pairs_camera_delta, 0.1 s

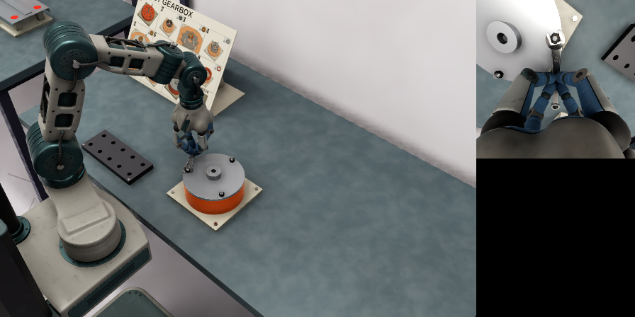R -120 -32 1432, -1 69 72, -54 -61 58, 7, tips 0 -13 157, 14 0 158, 0 13 158, -12 0 158. Base. Camera 1966, 0 -69 -72

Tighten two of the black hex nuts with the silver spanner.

position x=+8 y=+1 z=-2 rotation rx=+0.0 ry=+4.0 rz=+3.8 grip=-7 thumb thumb_x=+0 thumb_y=+21 thumb_z=-13 index index_x=-34 index_y=+0 index_z=-24 middle middle_x=+0 middle_y=-31 middle_z=-22 ring ring_x=+32 ring_y=+0 ring_z=-23 | base forward=+0 left=+0 turn_left=+0.0
